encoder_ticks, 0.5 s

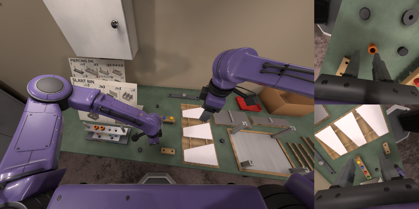R joints 141 58 63 127 -23 -110 31, 369 -193 312, -1 -1 -100, -92 38 0, 56. L joints 106 18 58 120 -71 -70 39, 339 23 60, 0 0 -100, 98 20 0, 30. Torso joints 782. Base. Head 0 52. Camera 129 1 671, 61 0 -79, 0 -100 0
3655,2707,2769,3493,1781,799,2396,56,3253,2253,2709,3417,1246,1251,2493,30,782,0,0,2048,2049,2639

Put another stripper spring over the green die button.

3653,2707,2768,3492,1779,800,2394,56,3252,2251,2710,3413,1248,1251,2490,30,782,22,0,2063,2049,2639
